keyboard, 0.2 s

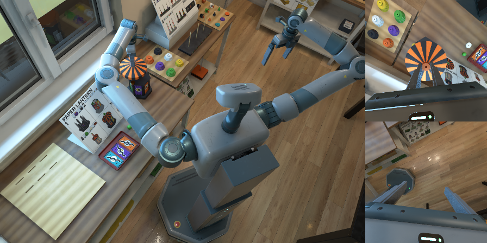R 583 1014 984, 0 100 0, 91 0 42, 128. L -182 1207 1071, 0 100 0, 13 0 -99, 27. Base. Camera 1490, 8 87 49, 100 -9 0

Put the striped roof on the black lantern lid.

L> d11 w2 x27
